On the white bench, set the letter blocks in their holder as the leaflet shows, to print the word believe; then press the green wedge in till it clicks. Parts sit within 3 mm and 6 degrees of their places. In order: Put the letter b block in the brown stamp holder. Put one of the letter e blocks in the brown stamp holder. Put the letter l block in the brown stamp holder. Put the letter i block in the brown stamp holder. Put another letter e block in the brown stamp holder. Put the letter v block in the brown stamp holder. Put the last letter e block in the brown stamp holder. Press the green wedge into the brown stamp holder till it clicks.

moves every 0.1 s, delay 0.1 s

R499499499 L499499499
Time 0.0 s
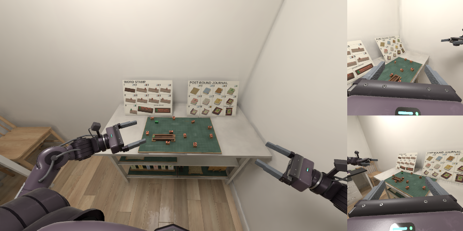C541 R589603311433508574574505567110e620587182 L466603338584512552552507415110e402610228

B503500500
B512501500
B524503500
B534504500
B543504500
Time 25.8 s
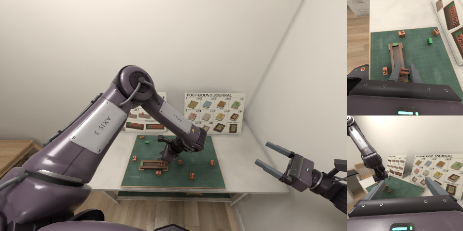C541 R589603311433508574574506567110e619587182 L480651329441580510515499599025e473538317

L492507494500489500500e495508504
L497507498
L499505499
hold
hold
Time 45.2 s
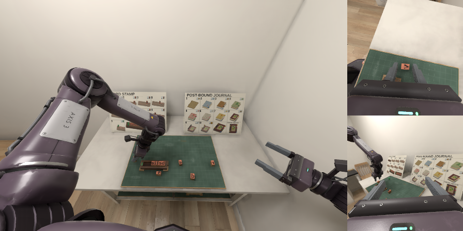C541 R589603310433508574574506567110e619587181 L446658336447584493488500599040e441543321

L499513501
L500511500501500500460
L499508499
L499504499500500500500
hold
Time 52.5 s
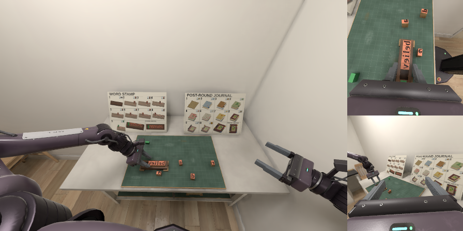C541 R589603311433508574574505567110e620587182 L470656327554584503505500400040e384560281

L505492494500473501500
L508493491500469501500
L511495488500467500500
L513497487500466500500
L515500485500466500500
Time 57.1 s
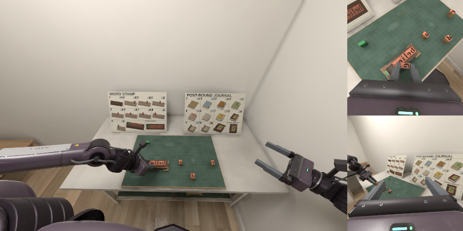C541 R589603311433508574574505567110e620587182 L472650323542585531558500419024e380562271

L482501511500534500500e499497502
L486502508500532500500
L491503505500528500500
L495503503500523500500
L497503500500517500500
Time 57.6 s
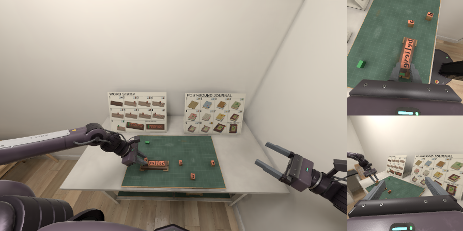C541 R589603311433508574574505567110e620587182 L465652327552585503506500400024e382560276

L499504499500509500500
L500505499
L500504499
hold
hold
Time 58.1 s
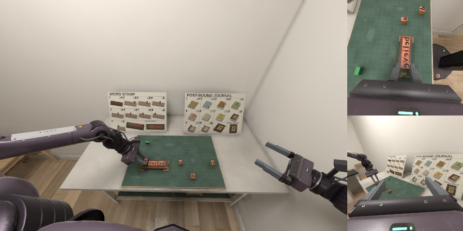C541 R589603311433508574574505567110e620587182 L465654327552585499499500400024e383559279

hold
L500506500
L500512500
L500513500
L500510500e503504505
L501507499
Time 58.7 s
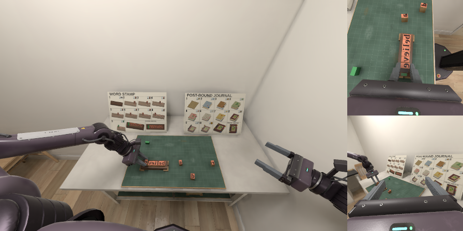C541 R589603311433508574574505567110e620587182 L465659328552585499498500400024e384560282

L501505499
L501504499
L500503499
hold
hold
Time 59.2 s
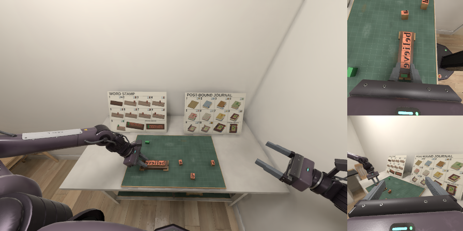C541 R589603311433508574574505567110e620587182 L466661328553585499499500400024e385560283

L500500499500500500515
hold
hold
hold
hold
hold
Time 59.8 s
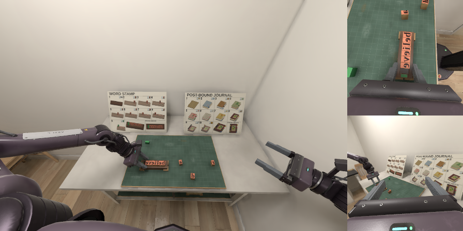C541 R589603311433508574574505567110e620587182 L466661328552585499499500400039e385560283

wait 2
L499490500
L499481500501498500500
L499482503500489500500
L499487508500478499500
L497491519500469499500
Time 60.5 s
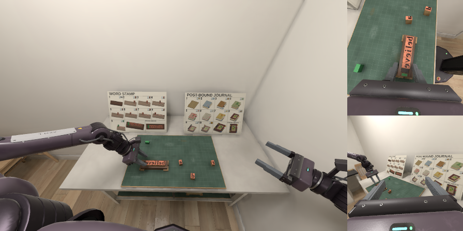C541 R589603311433508574574505567110e620587182 L465654330552585508516500401039e382560276

L494493531501464499500
L493496541501463498500
L492499547501462498500
L491502548501462499500
L492503545502463499500
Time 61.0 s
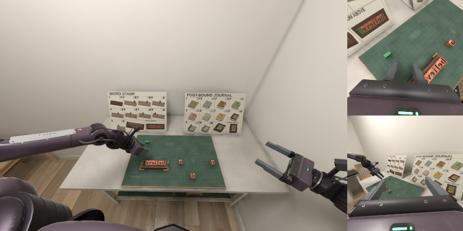C541 R589603311433508574574506567110e620587182 L461653352536584542576500435039e384560281

L494504535502465499500
L495504525502468500500
L497504515502474500500e518500526
L499503507501481500500e516499521
L499505501501489500500
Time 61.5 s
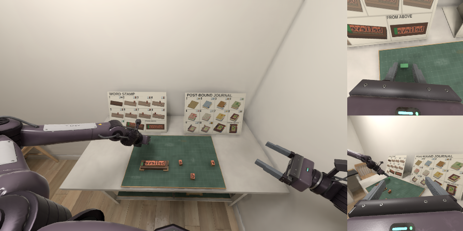C541 R589603311433508574574505567110e620587182 L459656365510582557599500483039e392561294

L499506499
L499504499
L499501499
hold
hold
